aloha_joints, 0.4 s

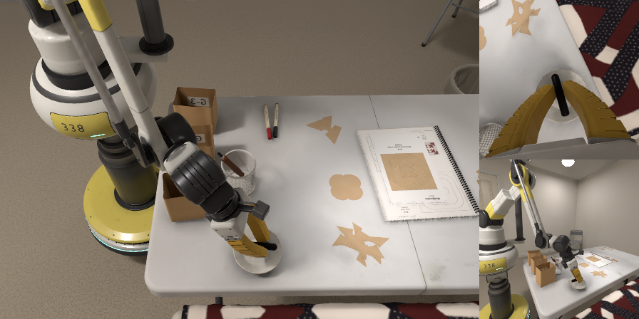R joints -39 54 158 18 69 -43, 471 450 43, 10 45 -89, 98 -21 1, 14. Torso joints 118. Camera 802 402 806, -59 0 -80, 1 100 -1
[-0.675, 0.945, 2.761, 0.316, 1.203, -0.749, 0.12, 0.118]

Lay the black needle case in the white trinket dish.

[-0.673, 0.994, 2.788, 0.317, 1.208, -0.749, 0.29, 0.118]
